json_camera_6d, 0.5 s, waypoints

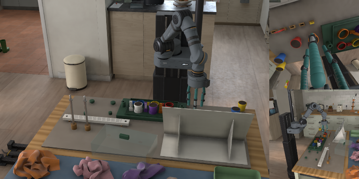R 341 91 1967, 2 87 48, -94 18 -28, 67. Base. Camera 1141, -2 -88 -48
{"arm": {"position": [0.341, 0.091, 1.967], "rotation": [0.331, 0.452, -0.828, -0.943, 0.176, -0.281], "gripper": 0.067}, "base": [0.000, 0.000, 0.000]}

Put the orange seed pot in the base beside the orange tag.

{"arm": {"position": [0.342, 0.141, 1.993], "rotation": [0.331, 0.445, -0.832, -0.943, 0.181, -0.279], "gripper": 0.067}, "base": [0.000, 0.000, 0.000]}
